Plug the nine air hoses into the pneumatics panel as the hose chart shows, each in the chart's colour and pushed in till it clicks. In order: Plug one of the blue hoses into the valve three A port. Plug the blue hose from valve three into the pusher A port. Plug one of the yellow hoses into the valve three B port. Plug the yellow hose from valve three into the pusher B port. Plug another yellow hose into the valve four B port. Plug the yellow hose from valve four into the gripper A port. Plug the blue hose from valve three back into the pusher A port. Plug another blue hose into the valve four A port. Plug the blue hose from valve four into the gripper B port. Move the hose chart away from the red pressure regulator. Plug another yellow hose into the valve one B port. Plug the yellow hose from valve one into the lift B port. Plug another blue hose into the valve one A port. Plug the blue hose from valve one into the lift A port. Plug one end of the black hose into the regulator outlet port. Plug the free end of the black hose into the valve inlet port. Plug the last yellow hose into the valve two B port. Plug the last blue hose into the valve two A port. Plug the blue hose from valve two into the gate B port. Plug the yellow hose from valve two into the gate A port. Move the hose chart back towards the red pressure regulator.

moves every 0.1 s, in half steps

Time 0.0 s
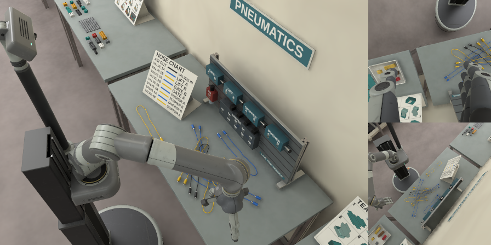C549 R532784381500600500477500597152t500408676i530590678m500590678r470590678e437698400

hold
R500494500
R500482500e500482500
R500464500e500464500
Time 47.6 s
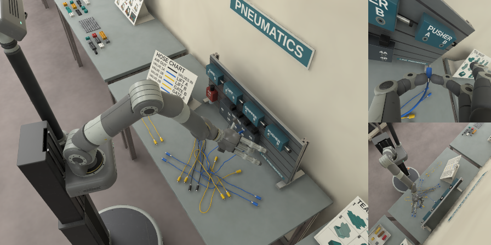C549 R570809474582558500535451420005t500483659i530602673m500512661r470602673e463690442

R556490546496496507500
R548498530t500519487i500497501m500471479r500498501
R533498519
R516498508t500520486i500498501m500470478r500498501
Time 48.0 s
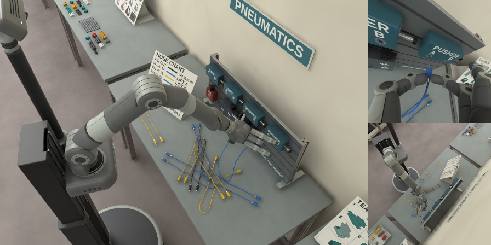C549 R580808481580561501538451422005t500483659i530600674m500512661r470600674e465693450

R505500503t500519486i500498501m500471479r500497501
R502500500t500516489i500495503m500475483r500494503
Rt500513491i500492504m500480487r500492503
Rt500511493i500494503m500484490r500494503
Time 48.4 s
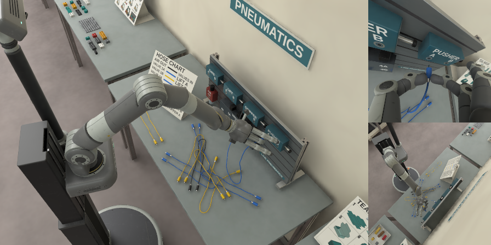C549 R582807482580560501538450422005t500483659i530595676m500512661r470595676e466694451

Ri500498501r500498501
Ri500501499r500501500
hold
R507498503497496503500
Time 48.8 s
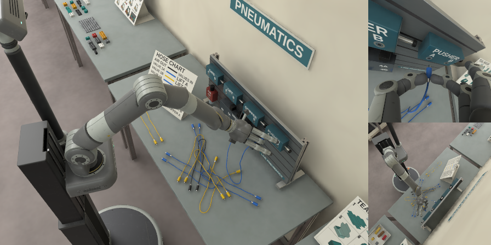C549 R582807482580561501539450422005t500483659i530593677m500512661r470593677e466694451

R514498505496492507500
R516496508496492507500
R519496510497494505500
R517496510
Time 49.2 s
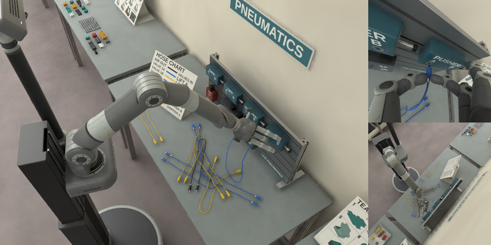C549 R586807484577564503545450426005t500483659i530593677m500512661r470593677e466695454

R512500507500498500500
R504502501504496493500e515510457
R502502500509492486500t500513491i500501500m500480488r500501499
R503502497512488481500t500515489m500477485
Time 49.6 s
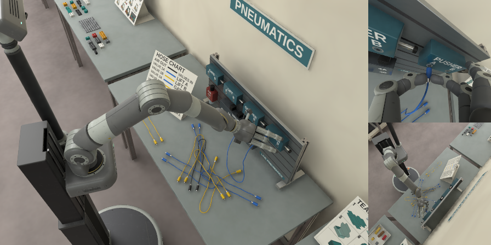C549 R586807484581559509544450426006t500483659i530594676m500512661r470593677e468697447

R502500500515484476500t500517488m500474483
R502498501518484471500t500519486m500472479
R503496503518482471500t500521485m500469476
R503498503518482471500t500522484m500467474
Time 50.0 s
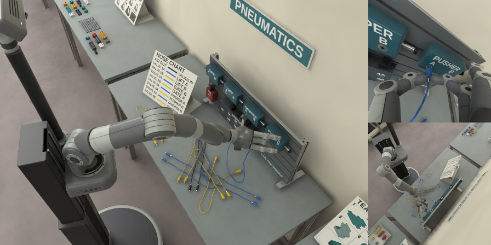C549 R586807484588540524543449426006t500483658i530594676m500512661r470594676e474706425

R503498503518482471500
R505496505515486476500
R508496508510490483500
R513496511506494490500
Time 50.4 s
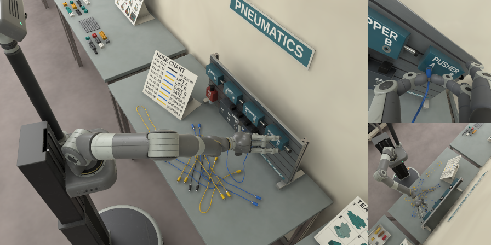C549 R587807484591525534542450425006t500483658i530594676m500512661r470594676e477718412

R515496513
R518496514
R518494514
R515496513
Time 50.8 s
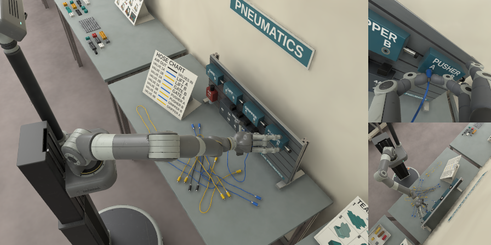C549 R588807485591524535542450425006t500483658i530594677m500512661r470594676e478720411

R513496509
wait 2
R510496508t500515490m500475483
R505496505t500505497m500491496
R501496504t500499500m500501500
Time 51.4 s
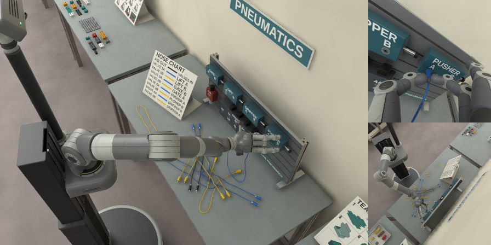C549 R588807485591524535542450425006t500483658i530594677m500512661r470594676e478720411

R492494500t500498500m500502500
R475486498t500496500m500504500
R456476490t500495500i500502499m500506500r500502499
R435470476497504507500t500488500i500516492m500513500r500514493
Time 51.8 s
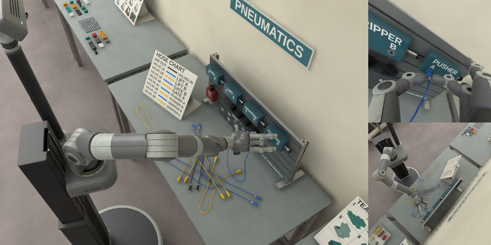C549 R582804485591524535542450425012t500480658i530595676m500515661r470594676e475715409

R418474466495510512500i500520489m500513499r500517491
R406504467496522511500i500518489m500509499r500521488
R405538471500536508500i500512491r500518488
R424562485505542503500t500499500i500510492r500513490e533524552
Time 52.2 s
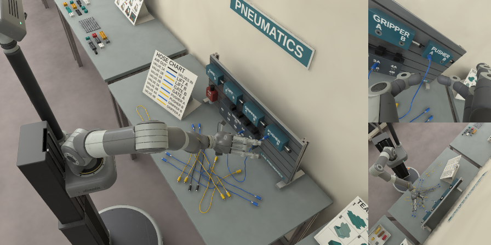C549 R563804477593531520534452419033t500471658i530615665m500527660r470617663e469705411

R444574497507544496500i500509492e554546588
R450576506509544494500r500504496e558562607
R448576508508546492500i500504497r500504496e557586602
R446578507506550490500
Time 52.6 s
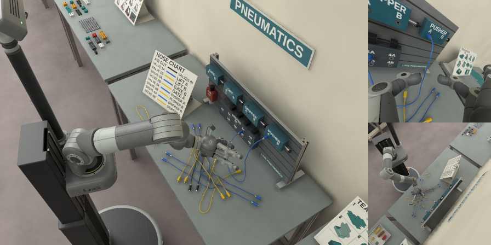C549 R551820476596527491504457410034t500470658i530624657m500527660r470621660e481718430

R446574507507552494500r500503497
R447564511508554498500
R447552512509558502500
R448538514514560505500r500503497
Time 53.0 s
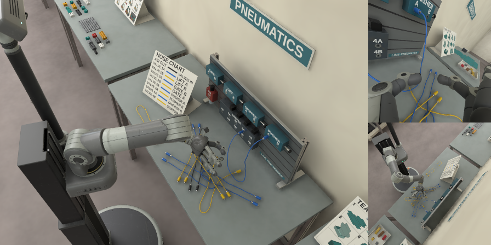C549 R539834477586528456468463413034t500470658i530625657m500527660r470620661e487737447

R450524514518562508500e493518576
R452510515524566513500r500503497e492502551
R454504513528568514500r500503497e491490533
R453508511529568511500r500503497e492490527
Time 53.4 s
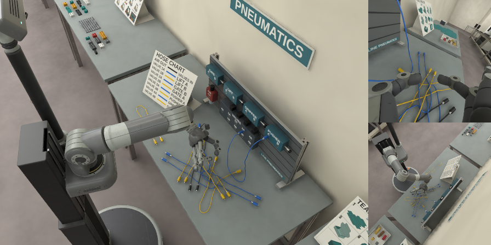C549 R529838479560541431436472428034t500470658i530625657m500527660r470619662e486738459

R453516509527568508500r500506494e493498524
R452526505524566505500e497508521
R452534499521566501500e501516512
R453542495516568498500e504528501
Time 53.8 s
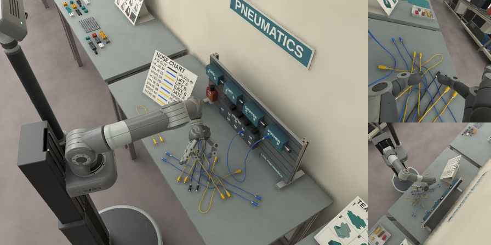C549 R517844480515558420407480469034t500470658i530625657m500527660r470618662e485739463

R453548493514568497500t500505500m500495500e508538492
R453554491512566497500e509536486
R454554488509566496500e509534477
R456550488509564494500t500503499i500499501m500495498r500505496e511530469
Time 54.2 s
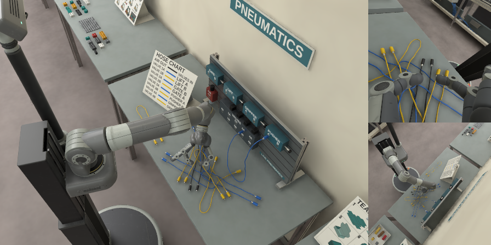C549 R505855478477565428403485517025t500474658i530625657m500523660r470619662e486747461

R462544488507554494500t500498500i500500499m500499500r500506495e509522461
R473530492505536497500t500501499i500499500m500495498e508516471
R485516495504522499500t500508496i500496503m500486494r500499500
R491508498502512500500t500501500i500505496m500501501r500502498
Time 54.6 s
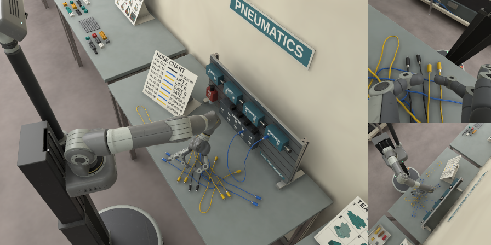C549 R499862477459569440412487545018t500476657i530619662m500517658r470623659e488750455

Rt500500501i500505496
Ri500509492r500503497
Ri500504496
Ri500501499
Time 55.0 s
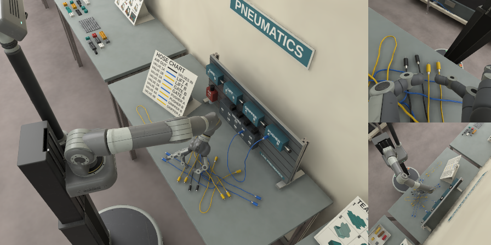C549 R498862477458569441412487546022t500476658i530625657m500521660r470624657e488750454

hold
hold
hold
R491512488503500497500
R482526476507502496500
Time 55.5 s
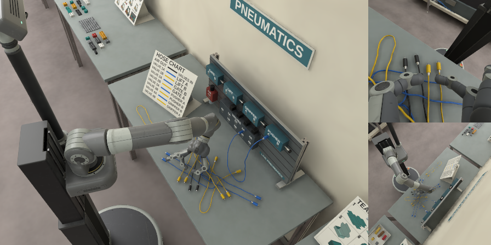C549 R497864475459570442412487546022t500476658i530625657m500522660r470624657e488750452

R479536470509502494500
R481544474507500494500
R488540484505500497500
R497528495e502520491
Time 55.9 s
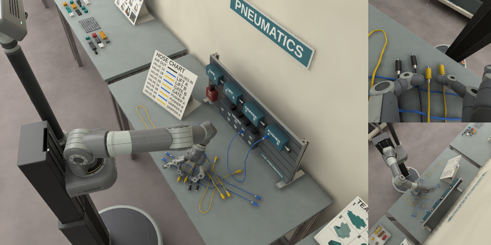C549 R494873471461574445412488546022t500476658i530625657m500522660r470624657e489752446

R502514500e501516498
Re503506497
Rt500504501m500496500
R498504500m500495500
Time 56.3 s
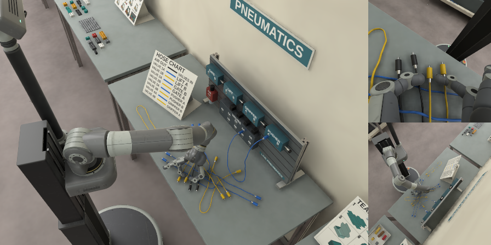C549 R494874471461574445412488546019t500478657i530625657m500520660r470624657e489753445

Rt500504501
Rt500499500m500495500
Rm500495500
Rt500498500m500495500
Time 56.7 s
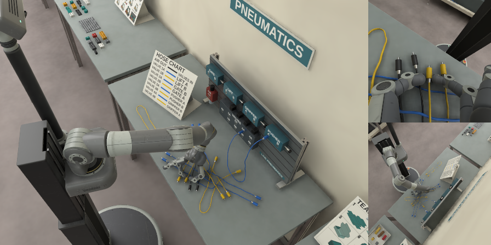C549 R494874471461574446412488546013t500478657i530625657m500514660r470624657e489753445

Rm500495500
Rt500499501m500495500
Rm500495500
Rm500495500
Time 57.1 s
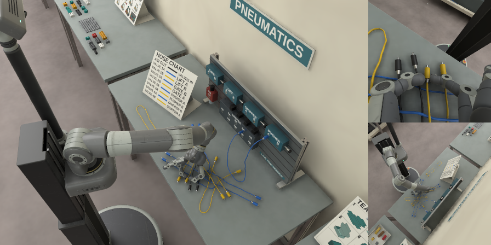C549 R494874471461574446412488547008t500478657i530625657m500509660r470624657e489753445

Rt500504499i500499501m500495497r500499501
Rt500505499i500497502m500495497r500497503
R500500500i500497503
R498494500t500505499i500496503m500495497r500496504
